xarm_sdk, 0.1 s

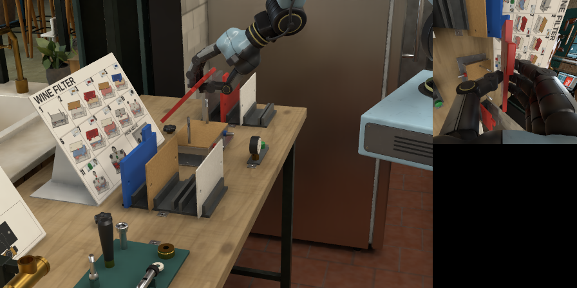R 658 73 248, 72 23 -65, 62 21 76, 4, tips 0 -13 175, 30 13 178, 0 14 177, -30 14 178. Camera -209 1205 684, 54 -74 -39, -81 -58 -2
arm.set_servo_cartesian([658.4, 72.7, 248.2, 130.9, 0.3, 108.2])
arm.set_gripper_position(20)
arm.move_thumb(0.0, -13.3, 174.8)
arm.move_index(30.3, 12.9, 178.0)
arm.move_middle(0.0, 13.6, 177.5)
arm.move_ring(-30.3, 13.8, 177.6)

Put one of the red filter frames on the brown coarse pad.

arm.set_servo_cartesian([668.9, 47.5, 233.7, 121.9, 0.2, 107.9])
arm.set_gripper_position(0)
arm.move_thumb(0.0, 12.8, 161.7)
arm.move_index(30.3, -6.1, 169.5)
arm.move_middle(0.0, -0.7, 170.8)
arm.move_ring(-30.3, -1.9, 170.9)
